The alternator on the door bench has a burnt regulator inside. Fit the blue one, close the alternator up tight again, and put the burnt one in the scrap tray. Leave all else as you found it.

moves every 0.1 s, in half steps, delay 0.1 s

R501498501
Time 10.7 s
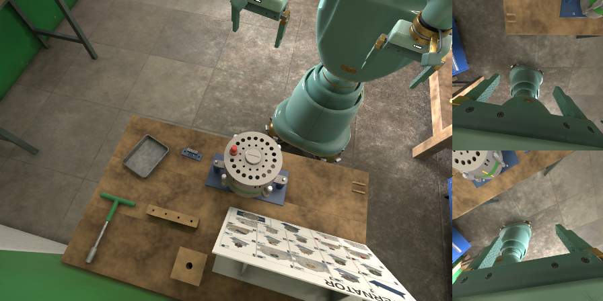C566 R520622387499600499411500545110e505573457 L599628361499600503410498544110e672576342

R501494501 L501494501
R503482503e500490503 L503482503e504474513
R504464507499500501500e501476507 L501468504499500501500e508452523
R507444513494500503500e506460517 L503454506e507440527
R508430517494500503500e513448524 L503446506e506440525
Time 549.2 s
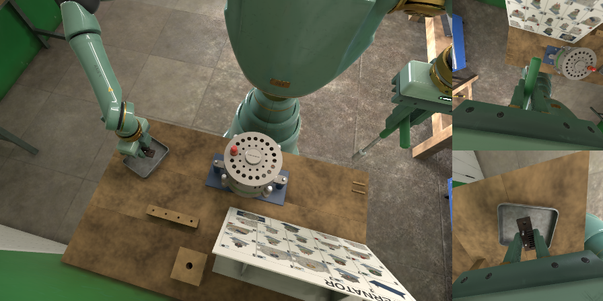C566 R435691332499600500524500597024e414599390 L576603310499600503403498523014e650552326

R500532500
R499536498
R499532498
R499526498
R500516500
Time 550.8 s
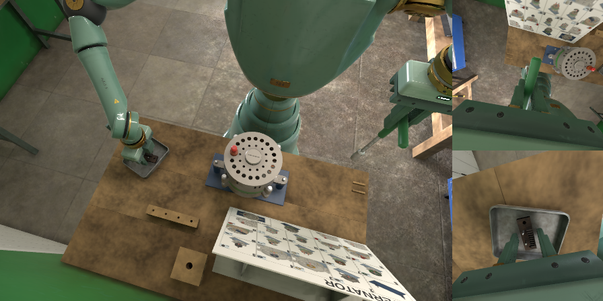C566 R434701331499600500524500597038e416604387 L574603311499600503403498523014e649552326

R507450500500500496500 L417498510
R521446499498500485500 L403500512
R538450500492500469500 L400500514498502501500
R548452498489500457500 L401500515
R551444498489502453500 L399500517
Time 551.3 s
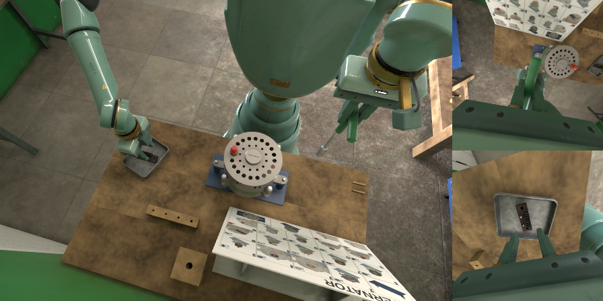C566 R439688331514599496524500597038e413599393 L552603313500600503403499524014e629545318

R551430494487502454500 L396500516
R552416493487500454500 L397500513
R557404492487500454500 L397502513
R557396492488500455500 L398502515
R557394492488500455500 L403500514
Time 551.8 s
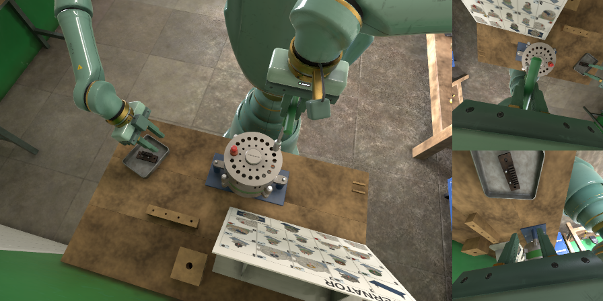C566 R452667330551585486525501597038e411596403 L525604317500600503403499524014e602542315

R557392492488500455500 L409500513498502501500
R558396491487500454500e498488515 L427500511
R564400488487500454500e499490506 L450500508
R571402486487500454500 L473498503
R576408485489500453500
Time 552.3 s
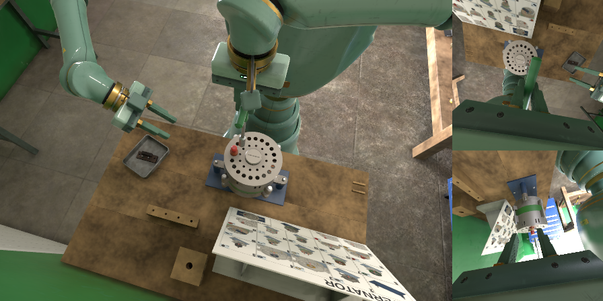C566 R467641327580557478525501597038e410592408 L506605320500600503403499525014e582544319

R577414484488500451500
R584416483488500451500
R585420481486500452500
R578424481488500455500
R562438486491500463500
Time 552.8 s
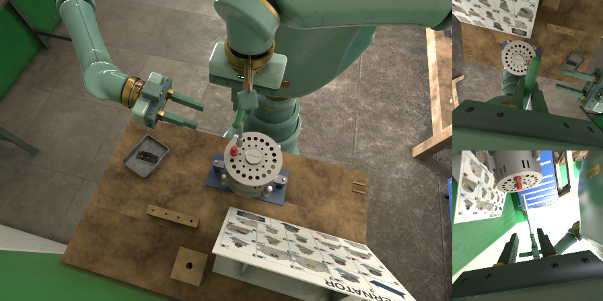C566 R487620323595517475525501597038e410596404 L505605319499600503403499525014e581544319

R541458493493502474500
R522476498495502484500
R509488499
hold
hold
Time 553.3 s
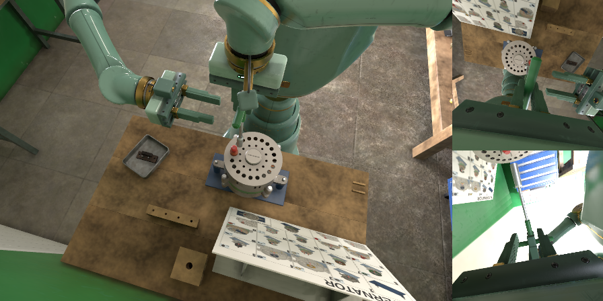C566 R495612322597501474526501597038e412600400 L505605319499600503403499525014e581544319

R501500502
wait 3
R515500498500500500494
R530500495500498500500
R545500493
R553500490e510506463
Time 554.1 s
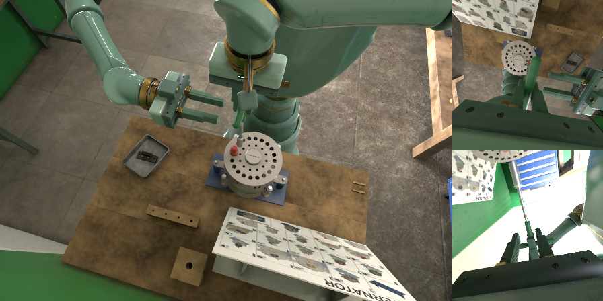C566 R498612321597501475525501597032e412601398 L505605319499600503403499525014e581544319

R550500490
R537498491
R526500496
R515500498
R507500500
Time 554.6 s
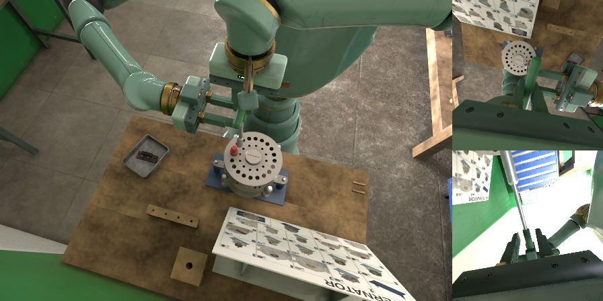C566 R508612319597501475525501597032e415603391 L505605319499600503403499525014e581544319

hold
hold
R501500502500500500468
hold
hold
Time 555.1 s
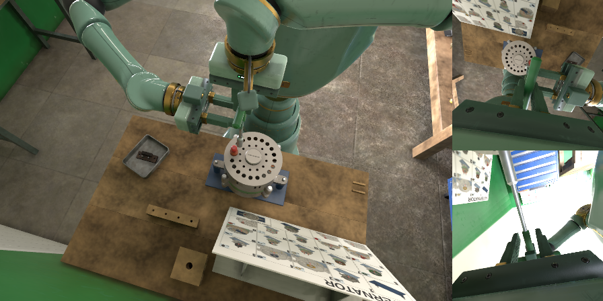C566 R509612319597501475525501597023e415604390 L505605319499600503403499525014e581544319

R501498502
hold
hold
L500498500500500500522
hold
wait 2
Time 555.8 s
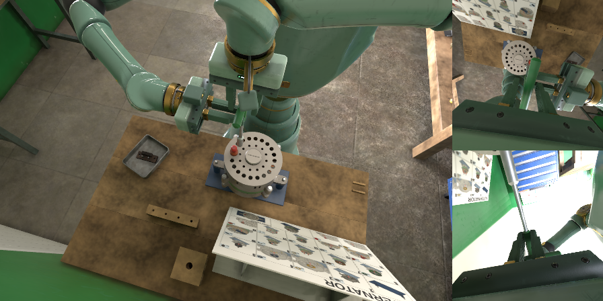C566 R509612318597501475525501597013e415604390 L505604319499600503403499525036e580544319

L501490502
L500474500
R494502502499498506500 L504456500
R485508502495496515500 L513444499
R474514504492494529500 L535448495
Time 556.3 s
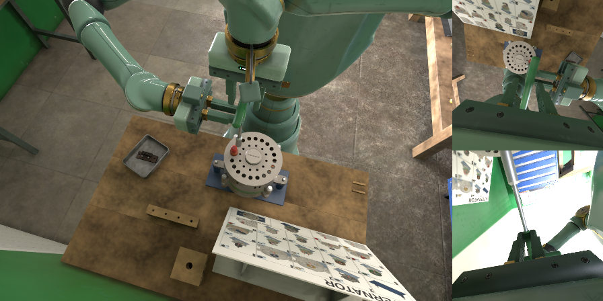C566 R508613319597503476524502597013e415603390 L506598319499600503403499525036e581542320

R463522505488490541500 L566466489
R453526504485488547500 L593486482
R450528503484488550500 L604496477
R448528504484490550500 L608502476
R448528504483490551500 L610508480
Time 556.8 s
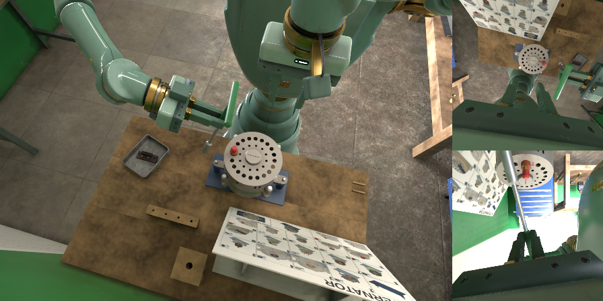C566 R498619319591537482511521597013e412593392 L526592315499600503403498525036e598538319

R450528503483488551500 L610518483e604524493
R450528503484488550500 L605530486
R450530503486486549500 L600540486
R448530507491480549500e504468488 L597544486
R446530508495476548500e508466479 L599548485
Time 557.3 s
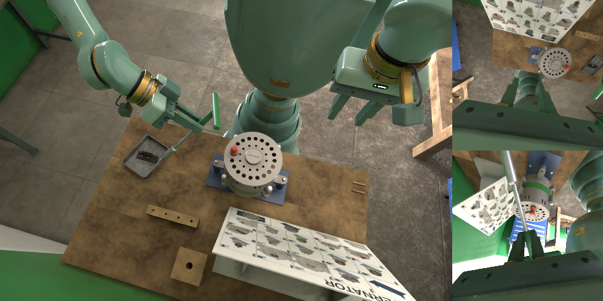C566 R485627320569570483487535593013e412585393 L553599310499600503403498525036e626544318

R447532505499474548500 L604550484
R447532505501472547500 L600548486
R445532506501470547500 L592542489
R442532506500470545500 L576532492
R441530504500472545500 L551520494
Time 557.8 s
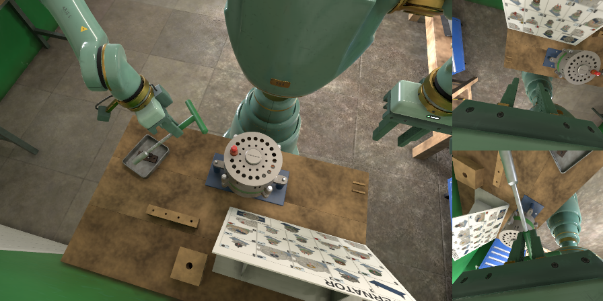C566 R471635322537593495452523585013e414578387 L578611307499600503403498525036e649557323

R444528505500472545500 L527510497
R448526504501474542500 L511504498
R459520502501478535500
R472514501501484523500
R485508502501492513500
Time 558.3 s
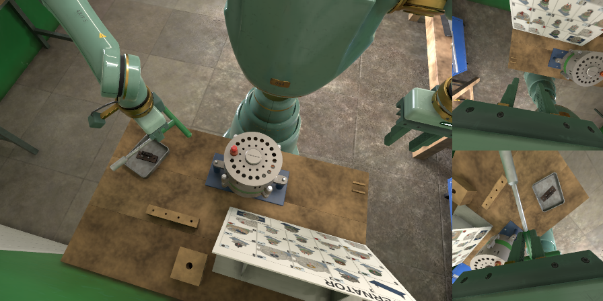C566 R458642323503600499430503572013e416573382 L583613306499600503403499525036e655561326

R494502502
hold
hold
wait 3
R502498503
hold
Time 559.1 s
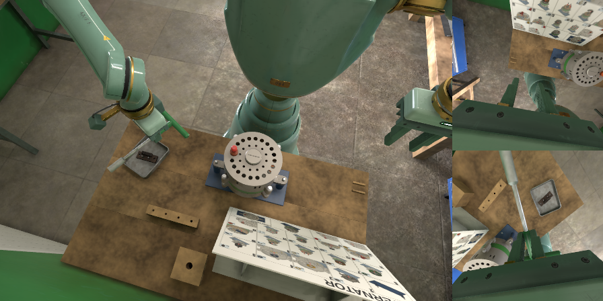C566 R457643323499600500429500570013e417572381 L583613306499600503403499525036e655561326

R501498502
hold
hold
B501496505
B503486518
B506472536
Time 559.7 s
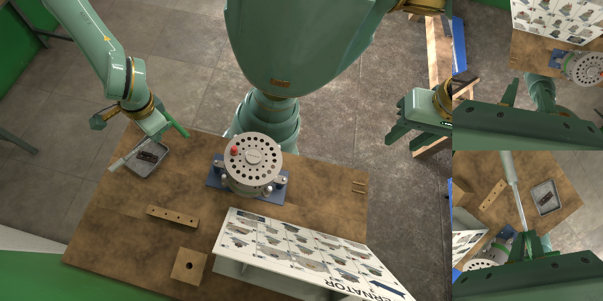C566 R457643322499600500428500570013e417572380 L583613306499600503403499524036e655561327

B509459552
B510452560
B511450562
B510455557
B508465544
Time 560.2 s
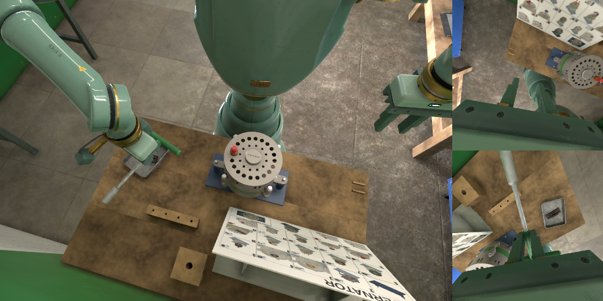C566 R453643306500600500416500555013e403572357 L579613315499600503400499505036e647561347

B504480525
hold
hold
hold
L498500501
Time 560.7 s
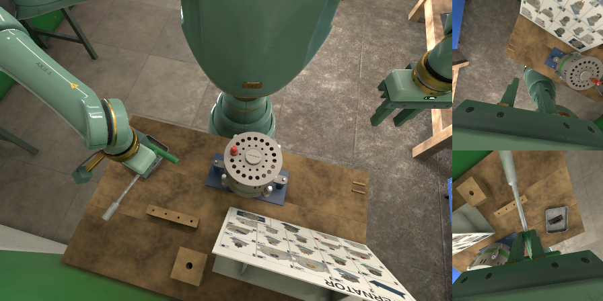C566 R453643300499600500413500549013e399572345 L579613317499600503400499498036e642561356

hold
hold
hold
R488516495500498500500
R471538488500494500500
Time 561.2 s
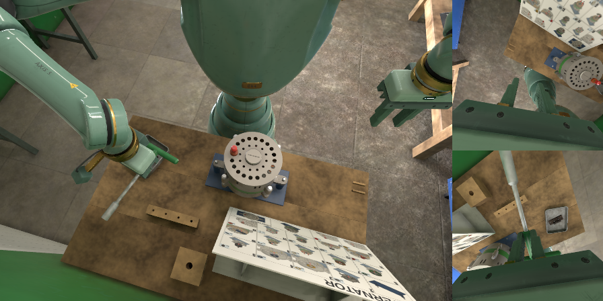C566 R452643300499600499413500549013e399572345 L578613317499600503400499498036e642561356

R455560482500492500500
R445572477500490500500
R440578476500490500500
R440578474498490501500
R440580474498490501500
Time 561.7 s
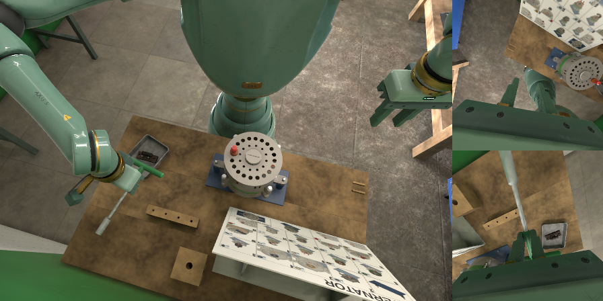C566 R440661294500600500409500542013e397579346 L578613317499600503400499498036e642561356

R442582476498490501500
R444582475500490500500
R446580475498488501500
R444576475498488501500
R442574474498490501500
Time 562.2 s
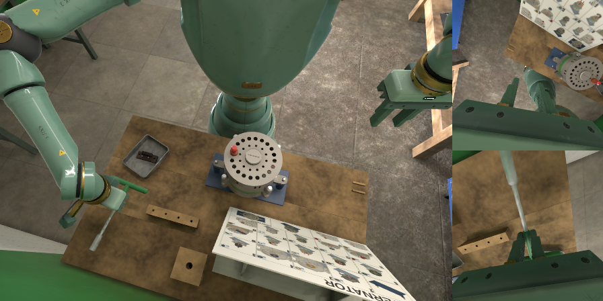C566 R425683288500600500406500533013e399590344 L578613317499600503400499498036e642561356

R442574474500490500500
R447572477498490501500
R466556485498494501500
R486538494
R498520499
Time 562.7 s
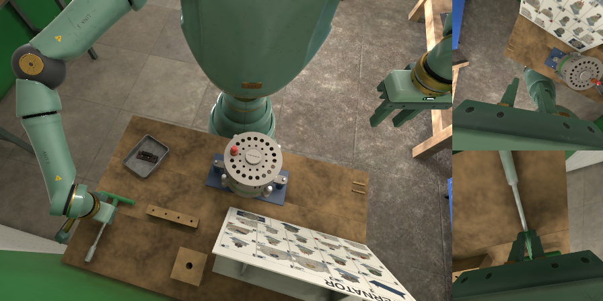C566 R412700282500600500403500526013e405603340 L578613317499600503400499498036e642561356

R500512500
hold
hold
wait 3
R500498500
hold
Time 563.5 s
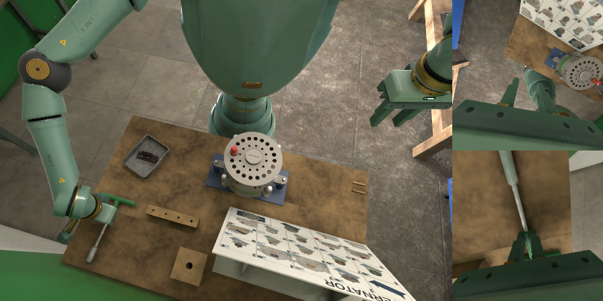C566 R412703282499600499403500526013e407605339 L578613317499600503400499498036e642561356

hold
hold
R500498500500498500519
hold
hold
hold
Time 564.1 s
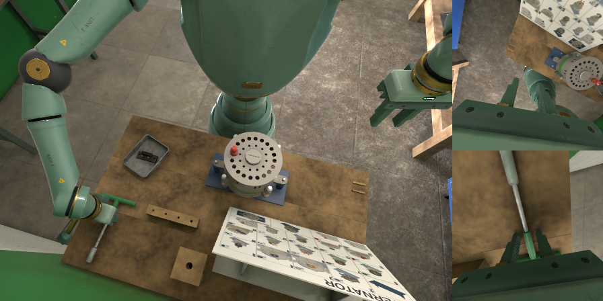C566 R412703282499600499403500525032e407605339 L578613317499600503400499498036e642561356

R501490502
R501476502
R499456502500500500528
R500438508
R498420520
R497412537
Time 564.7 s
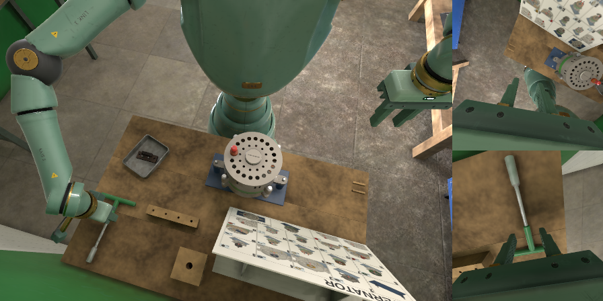C566 R412694282499600499403500525061e403599341 L578613317499600503400499498036e642561356

R498412547
R501418546
R503432539
R502454529
R501474516
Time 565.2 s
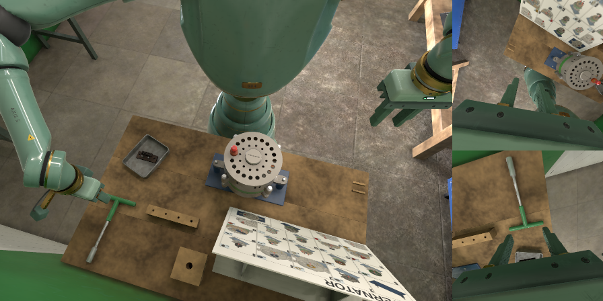C566 R412673292499600498403500525060e392587353 L578613317499600503400499498036e642561356

hold
R501498502
hold
hold
hold
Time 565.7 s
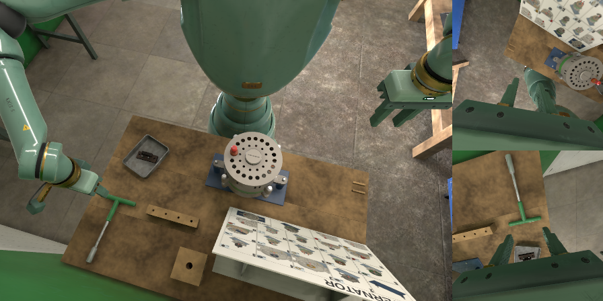C566 R412670294500600499403500525060e390585356 L578613317499600503400499498036e642561356

hold
hold
hold
hold
hold
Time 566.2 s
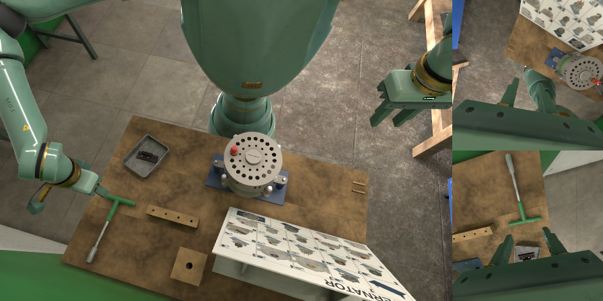C566 R412670294500600499403500525060e390585356 L578613317499600503400499498036e642561356

done
